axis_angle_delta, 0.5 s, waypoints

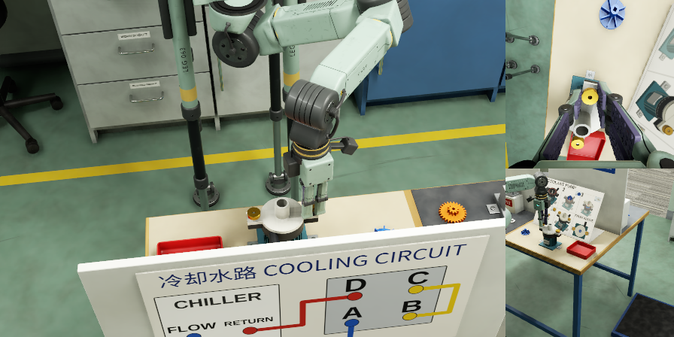R 704 53 125, 0 0 -100, 99 14 0, 23. Camera 1504 -140 1115, -67 8 -73, 17 98 -5

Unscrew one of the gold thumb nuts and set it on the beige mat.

position: 0.0 0.0 0.8; rotation: 0.00 0.00 1.00 22.9; gripper: 1.4
